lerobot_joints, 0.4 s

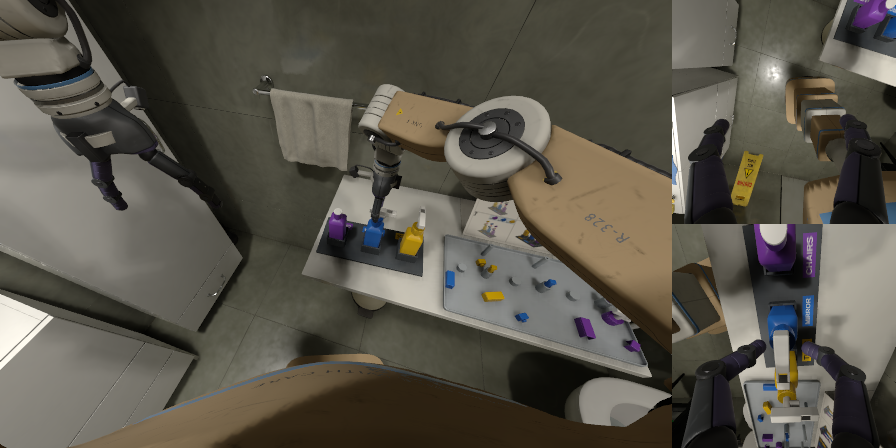R joints 93 -13 -134 29 -69 38 161, 508 -136 197, -1 -3 -100, 92 -38 0, 41, tips 0 -29 145, 0 29 146. L joints 146 31 -124 113 -71 42 -105, 343 258 425, 0 0 -100, 0 -100 0, 126, tips 0 75 146, 0 -74 147. Torso joints 623. Base. Camera 92 0 685, 61 -2 -79, -3 -100 0
{"right_j1.pos": 92.9, "right_j2.pos": -13.1, "right_j3.pos": -133.5, "right_j4.pos": 29.1, "right_j5.pos": -69.0, "right_j6.pos": 38.4, "right_j7.pos": 160.7, "right_grip.pos": 33, "right_thumb_x.pos": 0.0, "right_thumb_y.pos": -29.1, "right_thumb_z.pos": 145.4, "right_index_x.pos": 0.0, "right_index_y.pos": 28.8, "right_index_z.pos": 146.2, "left_j1.pos": 145.9, "left_j2.pos": 30.7, "left_j3.pos": -123.7, "left_j4.pos": 113.1, "left_j5.pos": -70.9, "left_j6.pos": 41.8, "left_j7.pos": -104.8, "left_grip.pos": 100, "left_thumb_x.pos": 0.0, "left_thumb_y.pos": 74.6, "left_thumb_z.pos": 146.0, "left_index_x.pos": 0.0, "left_index_y.pos": -74.1, "left_index_z.pos": 146.5, "t1.pos": 623.0, "forward.pos": 0.0, "left.pos": 0.0, "turn_left.pos": 0.0}

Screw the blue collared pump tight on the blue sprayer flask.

{"right_j1.pos": 100.8, "right_j2.pos": -7.6, "right_j3.pos": -130.9, "right_j4.pos": 43.2, "right_j5.pos": -66.4, "right_j6.pos": 37.3, "right_j7.pos": 134.0, "right_grip.pos": 34, "right_thumb_x.pos": 0.0, "right_thumb_y.pos": -29.2, "right_thumb_z.pos": 145.4, "right_index_x.pos": 0.0, "right_index_y.pos": 29.4, "right_index_z.pos": 146.2, "left_j1.pos": 145.9, "left_j2.pos": 30.7, "left_j3.pos": -123.8, "left_j4.pos": 113.0, "left_j5.pos": -71.0, "left_j6.pos": 41.8, "left_j7.pos": -104.8, "left_grip.pos": 100, "left_thumb_x.pos": 0.0, "left_thumb_y.pos": 74.6, "left_thumb_z.pos": 146.0, "left_index_x.pos": 0.0, "left_index_y.pos": -74.1, "left_index_z.pos": 146.5, "t1.pos": 623.0, "forward.pos": -0.2, "left.pos": 0.2, "turn_left.pos": 0.0}
